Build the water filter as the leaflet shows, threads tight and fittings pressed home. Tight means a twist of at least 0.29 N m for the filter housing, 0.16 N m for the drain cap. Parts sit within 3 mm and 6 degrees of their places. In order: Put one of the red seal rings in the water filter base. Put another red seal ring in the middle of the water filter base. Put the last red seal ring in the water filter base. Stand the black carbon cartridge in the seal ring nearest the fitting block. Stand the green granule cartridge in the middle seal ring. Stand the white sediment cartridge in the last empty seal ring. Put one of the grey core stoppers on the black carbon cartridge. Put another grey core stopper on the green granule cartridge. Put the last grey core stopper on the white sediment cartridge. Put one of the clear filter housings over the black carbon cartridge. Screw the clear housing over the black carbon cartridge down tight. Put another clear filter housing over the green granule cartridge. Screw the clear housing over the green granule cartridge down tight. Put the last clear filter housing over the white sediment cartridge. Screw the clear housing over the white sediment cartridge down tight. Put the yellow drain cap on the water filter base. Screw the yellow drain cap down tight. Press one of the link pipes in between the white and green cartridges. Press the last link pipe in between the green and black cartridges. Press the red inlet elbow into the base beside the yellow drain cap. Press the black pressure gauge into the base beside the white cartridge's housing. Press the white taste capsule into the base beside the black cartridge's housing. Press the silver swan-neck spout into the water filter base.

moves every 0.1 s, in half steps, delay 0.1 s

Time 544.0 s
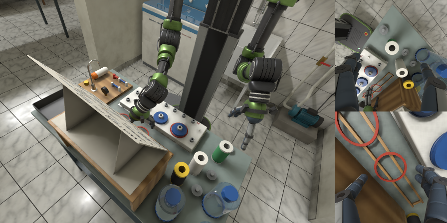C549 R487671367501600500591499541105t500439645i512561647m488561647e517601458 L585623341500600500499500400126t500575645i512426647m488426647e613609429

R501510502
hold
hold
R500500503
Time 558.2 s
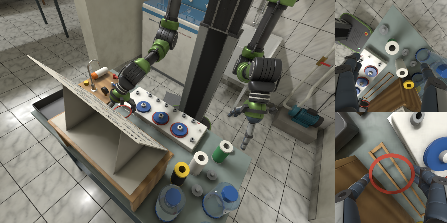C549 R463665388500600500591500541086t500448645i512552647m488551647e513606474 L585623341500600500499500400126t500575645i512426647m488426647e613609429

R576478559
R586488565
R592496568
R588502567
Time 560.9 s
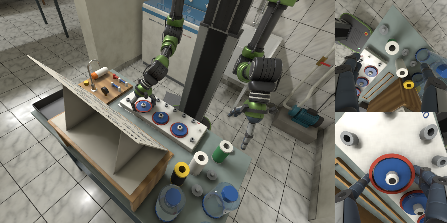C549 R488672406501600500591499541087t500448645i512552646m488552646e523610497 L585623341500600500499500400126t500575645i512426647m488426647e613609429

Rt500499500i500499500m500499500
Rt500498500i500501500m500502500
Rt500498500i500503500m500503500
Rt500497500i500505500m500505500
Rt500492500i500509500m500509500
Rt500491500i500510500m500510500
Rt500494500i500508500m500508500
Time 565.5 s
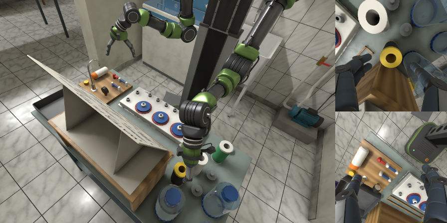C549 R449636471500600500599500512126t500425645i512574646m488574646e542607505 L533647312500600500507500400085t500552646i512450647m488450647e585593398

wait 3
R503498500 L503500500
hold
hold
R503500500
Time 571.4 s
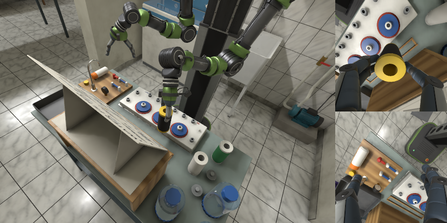C549 R449636471500600500599500512126t500425645i512574646m488574646e542607505 L514636368500600500507500400050t500534645i512467647m488466647e587603424

L426498610
L429498610
L429496610
L431496609
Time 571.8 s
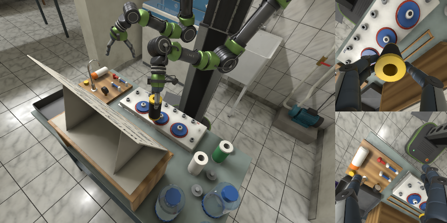C549 R449636471500600500599500512126t500425645i512574646m488574646e542607505 L502636385500600500507500400050t500534645i512467647m488466647e581602428

L432498605
L445506589
L459514568
L478520541
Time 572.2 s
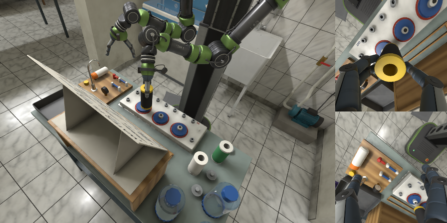C549 R449636471500600500599500512126t500425645i512574646m488574646e542607505 L491636401500600500507500400050t500534645i512467647m488466647e574599433

L489518521
L498514507
hold
hold
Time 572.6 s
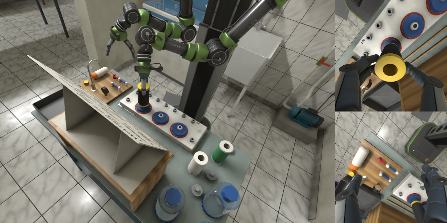C549 R449636471500600500599500512126t500425645i512574646m488574646e542607505 L488640406500600500507500400050t500534645i512467647m488466647e572598434

hold
hold
L503502503
L503508503
L503514503
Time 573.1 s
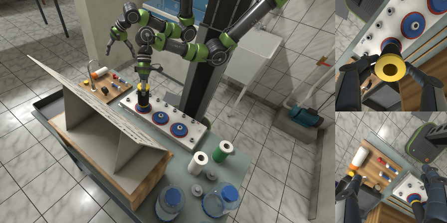C549 R449636471500600500599500512126t500425645i512574646m488574646e542607505 L488640406500600500507500400050t500534645i512467647m488466647e572598434

L503516503
L503518503
L501518502
L503518500
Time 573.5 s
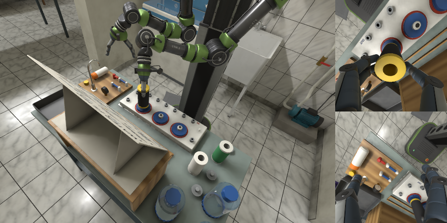C549 R449636471500600500599500512126t500425645i512574646m488574646e542607505 L488643406500600500507500400050t500534645i512467647m488466647e572598434

L503514500
L503512500
hold
hold
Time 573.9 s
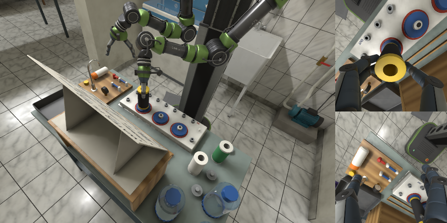C549 R449636471500600500599500512126t500425645i512574646m488574646e542607505 L488645406500600500507500400050t500534645i512467646m488467646e572598434

hold
L501506502
L501504502t500483497i500515497m500515497
Lt500494499i500505499m500505499
Lt500501500i500499500m500499500
Lt500502500i500498500m500498500
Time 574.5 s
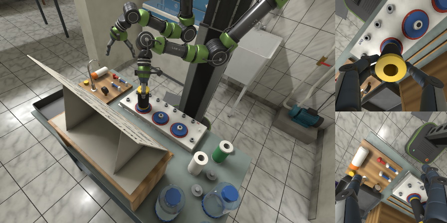C549 R449636471500600500599500512126t500425645i512574646m488574646e542607505 L488645406500600500507500400052t500535645i512467646m488466646e572598434

Lt500502500i500497500m500497500
L504500502t500503500i500496500m500496500
Lt500512500i500488500m500488500
Lt500514500i500487500m500487500
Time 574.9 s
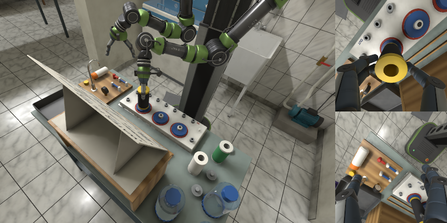C549 R449636471500600500599500512126t500425645i512574646m488574646e542607505 L488646406500600500507500400059t500539645i512463646m488463646e572598434

R504498502 Lt500510500
hold
hold
hold
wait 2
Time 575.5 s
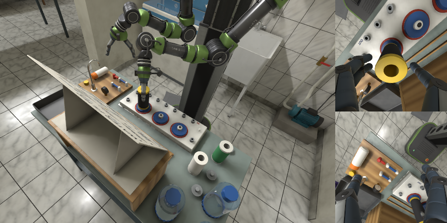C549 R449636471500600500599500512126t500425645i512574646m488574646e542607505 L488646406500600500507500400082t500551645i512451646m488451646e573598434

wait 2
L501490502
L501478502
L503456500
L504440499
L515434492
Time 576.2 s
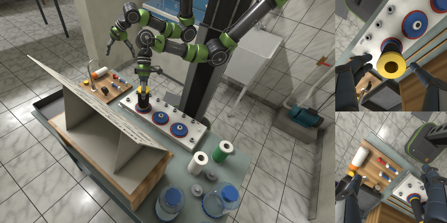C549 R449636471500600500599500512126t500425645i512574646m488574646e542607505 L488642406500600500507500400082t500551645i512451646m488451646e572598434

L530438482
L553456467
L577474451
L595490438
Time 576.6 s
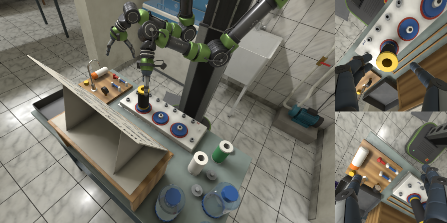C549 R449636471500600500599500512126t500425645i512574646m488574646e542607505 L493633403499600500507500400082t500551645i512451646m488451646e574599434

L605500432
L608504429
L608506429
L608506429
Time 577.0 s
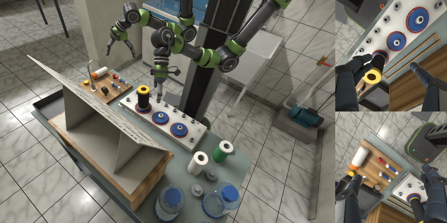C549 R449636471500600500599500512126t500425645i512574646m488574646e542607505 L508633392499600500507500400082t500551645i512451646m488451646e585603432

L607506430
L607506430
L609506431
L609506431
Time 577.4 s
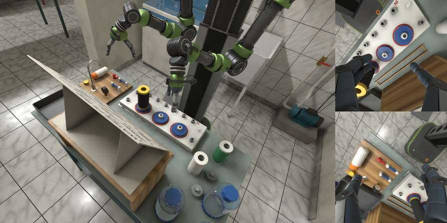C549 R449636471500600500599500512126t500425645i512574646m488574646e542607505 L524634381499600500507500400082t500551645i512451646m488451646e597607431

L609506431
L608506432
L608506432
L608506432
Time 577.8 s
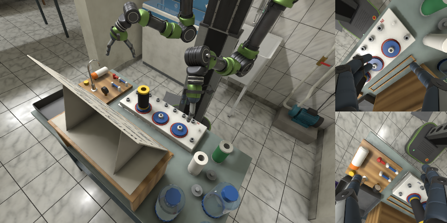C549 R449636471500600500599500512126t500425645i512574646m488574646e542607505 L541635370499600501507501400082t500551645i512451646m488451646e606609433

L608508432
L608506432
L605506432
L607506430
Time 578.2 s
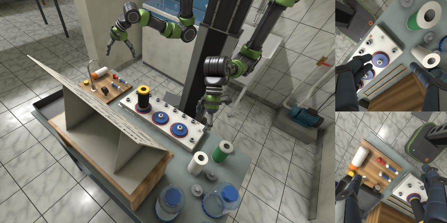C549 R449636471500600500599500512126t500425645i512574646m488574646e542607505 L558636359499600501507501400082t500551645i512451646m488451646e613609435

L607508430
L607508430
L602508434
L590516442
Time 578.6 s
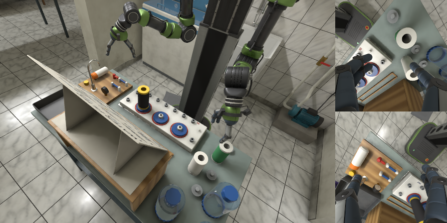C549 R449636471500600500599500512126t500425645i512574646m488574646e542607505 L574638348499600501507501400082t500551645i512451646m488451646e615609436

L571526454
L547540469
L528550483
L513548494
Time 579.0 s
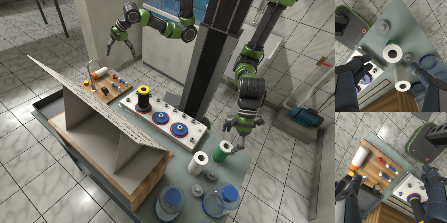C549 R450636471500600500599500512126t500425645i512574646m488574646e542607505 L585642341499600501507501400082t500551645i512451646m488451646e615609435

L506538500
L501522502
hold
hold
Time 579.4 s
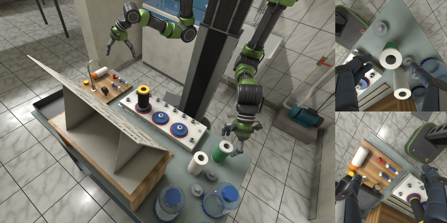C549 R450636471500600500599500512126t500425645i512574646m488574646e542607505 L586648340500600500507500400082t500551645i512451646m488451646e616610436

hold
hold
L501504502
L501510502
L501522502
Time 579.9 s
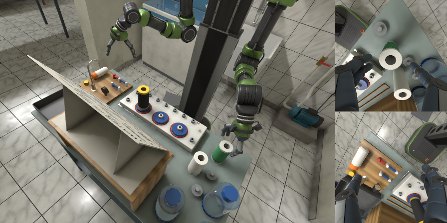C549 R450636471500600500599500512126t500425645i512574646m488574646e542607505 L586649340500600500507500400082t500551645i512451646m488451646e616610436

L503532503
L503540503
L503544503
L501536502
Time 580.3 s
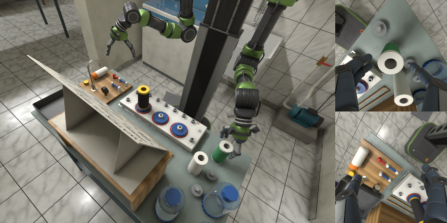C549 R450636471500600500599500512126t500425645i512574646m488574646e542607505 L586654340500600500507500400082t500551645i512451646m488451646e616610437

L503528500
hold
hold
hold
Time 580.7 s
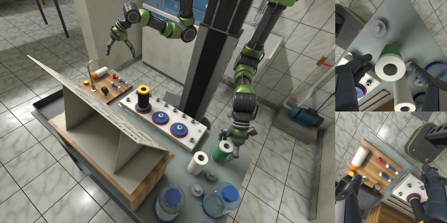C549 R450636471500600500599500512126t500425645i512574646m488574646e542607505 L586658340500600500507500400082t500551645i512451646m488451646e617610437

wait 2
Lt500491500i500509500m500509500
Lt500487500i500513500m500513500
Lt500487500i500513500m500513500
Lt500488500i500512500m500512500
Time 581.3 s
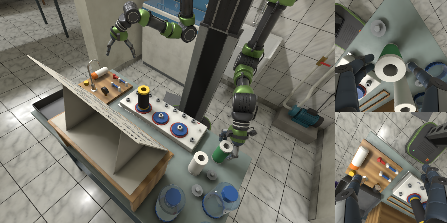C549 R450636471500600500599500512126t500425645i512574646m488574646e542607505 L586658340500600500507500400069t500544645i512458646m488458646e617610437

Lt500488500i500512500m500512500
Lt500495500i500507500m500499500
Lt500492498i500505499m500506499
Lt500484495i500511497m500513497
Lt500477493i500517496m500519496
Li500518496
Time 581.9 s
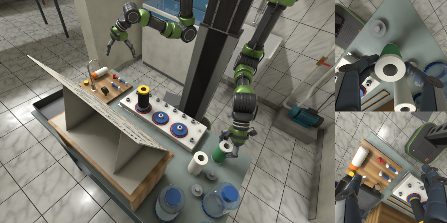C549 R449636471500600500599500512126t500425645i512574646m488574646e542607505 L586658340500600500507500400051t500534645i512466646m488465646e617610437

Lt500478494i500519496m500520496
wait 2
L500490500
L500478500
L500456500
L500436503
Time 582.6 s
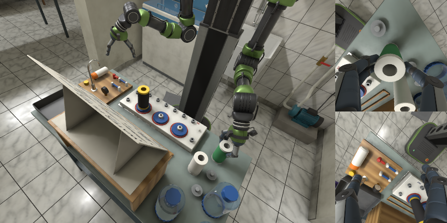C549 R450636471500600500599500512126t500425645i512574646m488574646e542607505 L586657340500600500507500400051t500534644i512466646m488465646e616610437

L498420504
L494416508
L479424518
L461434529
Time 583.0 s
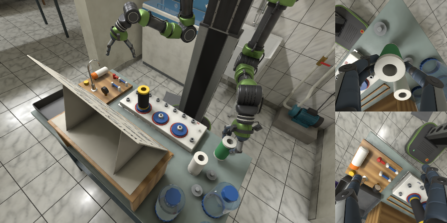C549 R450636471500600500599500512126t500425645i512574646m488574646e542607505 L586647340499600500507500400051t500534644i512466646m488465646e616610436

L438450544
L418464556
L406476566
L399482570
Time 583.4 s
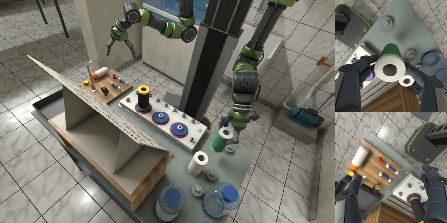C549 R450636471500600500599500512126t500425645i512574646m488574646e542607505 L578638345500600500507500400051t500534644i512466646m488465646e615610436

L398486571
L396490573
L396494573
L395496571
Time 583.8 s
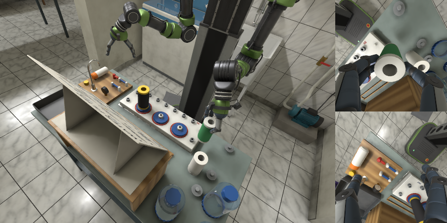C549 R449636471500600500599500512126t500425645i512574646m488574646e542607505 L562636356500600500507500400051t500534644i512466646m488465646e614609435

L395496571
L393496572
L395498574
L396498575
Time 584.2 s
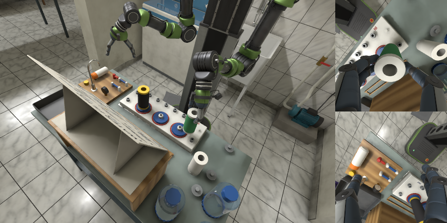C549 R449636471500600500599500512126t500425645i512574646m488574646e542607505 L545636367500600500507500400051t500534644i512466646m488465646e609609434

L397498574
L396496573
L398498571
L402500567
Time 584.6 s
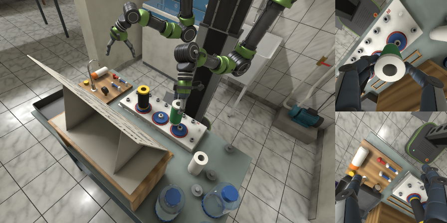C549 R449636471500600500599500512126t500425645i512574646m488574646e542607505 L528636378500600500507500400050t500533644i512466646m488466646e601608432

L421508556
L445516540
L472520522
L488520511
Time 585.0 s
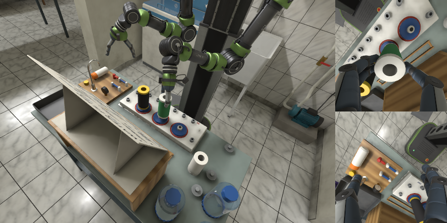C549 R449636471500600500599500512126t500425645i512574646m488574646e542607505 L514638388500600500507500400050t500533644i512466646m488466646e592606432

hold
hold
hold
hold
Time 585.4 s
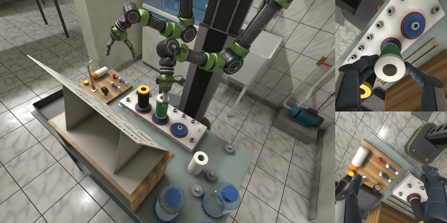C549 R449636471500600500599500512126t500425645i512574646m488574646e542607505 L513640389500600500507500400050t500533644i512466646m488466646e591606432

L501504502
L503508503
L503514503
L504516502
L503516500
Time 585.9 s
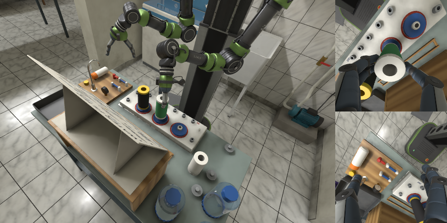C549 R449636471500600500599500512126t500425645i512574646m488574646e542607505 L513642389500600500507500400050t500533644i512466646m488466646e592606432

L503516500
L501516502
L501514502
L501510502
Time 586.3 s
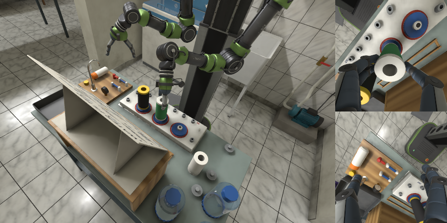C549 R449636471500600500599500512126t500425645i512574646m488574646e542607505 L513645389500600500507500400050t500534644i512466646m488466646e592606432

L503510503
hold
L503510503
hold
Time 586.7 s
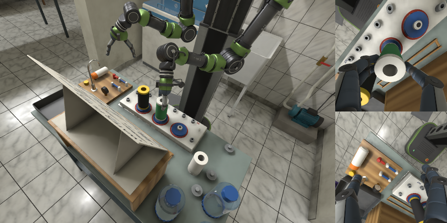C549 R450636471500600500599500512126t500425645i512574646m488574646e542607505 L513645389499600500507500400050t500534644i512467646m488466646e592606432

hold
L503506503
L503504503t500483497i500514497m500514497
Lt500494499i500505499m500505499
Lt500501500i500499500m500499500
Lt500502500i500498500m500498500
Lt500502500i500497500m500497500
L503500503t500503500i500496500m500495500
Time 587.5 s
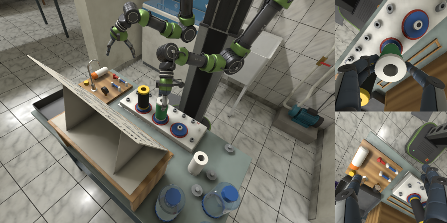C549 R449636471500600500599500512126t500425645i512574646m488574646e542607505 L513645389499600500507500400054t500537645i512465646m488465646e592606432

Lt500512500i500488500m500488500
Lt500516500i500487500m500488500
Lt500511500i500490500
Lt500504500
